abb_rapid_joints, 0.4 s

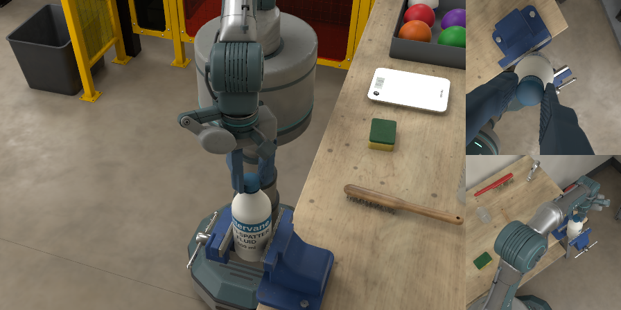R joints -17 35 86 0 60 157, 614 181 262, 0 0 -100, 65 -76 0, 35. Torso joints 330. Camera 1278 435 980, -68 -28 -67, -35 94 -3
MoveAbsJ [-17.1,34.7,85.6,0.3,59.6,156.6], vmax, fine, tool0;
g_MoveTo 34.6;
Set_torso [330.0];

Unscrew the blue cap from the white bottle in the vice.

MoveAbsJ [-17.4,34.7,85.8,0.0,59.5,157.0], vmax, fine, tool0;
g_MoveTo 0.0;
